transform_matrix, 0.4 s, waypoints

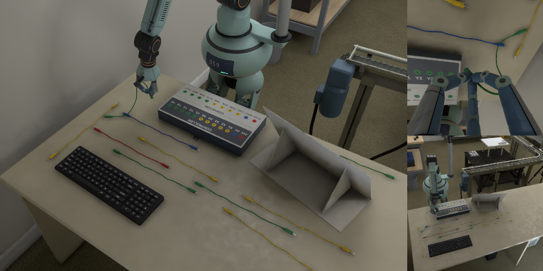R 437 -120 151, -6 -15 -99, -32 -93 16, 6, tips 0 -17 146, 8 -3 142, -7 -2 141. Base. Camera 1336 759 1147, -58 -39 -71, -56 83 0
matrix: 0.947 -0.317 -0.057 0.437 -0.322 -0.934 -0.154 -0.120 -0.004 0.164 -0.986 0.151; gripper: 0.006; thumb: 0.000 -0.017 0.146; index: 0.008 -0.003 0.142; middle: -0.007 -0.002 0.141
base: 0.000 0.000 0.000

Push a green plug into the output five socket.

matrix: 0.900 -0.367 -0.234 0.396 -0.435 -0.764 -0.476 -0.129 -0.004 0.530 -0.848 0.174; gripper: 0.007; thumb: 0.000 -0.016 0.147; index: -0.009 -0.005 0.131; middle: 0.009 -0.005 0.131
